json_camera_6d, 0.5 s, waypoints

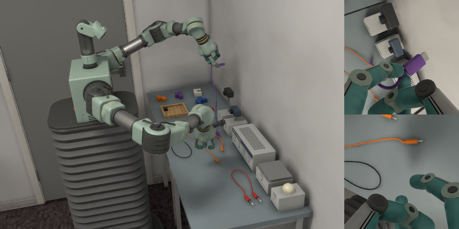R 151 136 1667, 13 56 82, -10 83 -55, 30, tips 0 28 102, 18 10 147, -18 10 147. L 225 -249 1847, 50 68 54, 79 -61 4, 14, tips 0 -28 100, 9 -1 144, -8 -1 144. Base. Camera 1033, -7 -89 -46
{"right": {"position": [0.151, 0.136, 1.667], "rotation": [0.986, 0.009, -0.166, -0.101, 0.826, -0.554], "gripper": 0.030, "thumb": [0.000, 0.028, 0.102], "index": [0.018, 0.010, 0.147], "middle": [-0.018, 0.010, 0.147]}, "left": {"position": [0.225, -0.249, 1.847], "rotation": [-0.351, -0.407, 0.843, 0.792, -0.609, 0.036], "gripper": 0.014, "thumb": [0.000, -0.028, 0.100], "index": [0.009, -0.001, 0.144], "middle": [-0.008, -0.001, 0.144]}, "base": [0.000, 0.000, 0.000]}

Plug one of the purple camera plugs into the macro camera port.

{"right": {"position": [0.151, 0.136, 1.667], "rotation": [0.986, 0.009, -0.166, -0.101, 0.827, -0.554], "gripper": 0.030, "thumb": [0.000, 0.028, 0.102], "index": [0.018, 0.010, 0.147], "middle": [-0.018, 0.010, 0.147]}, "left": {"position": [0.225, -0.252, 1.847], "rotation": [-0.359, -0.407, 0.840, 0.790, -0.612, 0.041], "gripper": 0.001, "thumb": [0.000, -0.028, 0.100], "index": [-0.005, 0.002, 0.138], "middle": [0.004, 0.002, 0.137]}, "base": [0.000, 0.000, 0.000]}
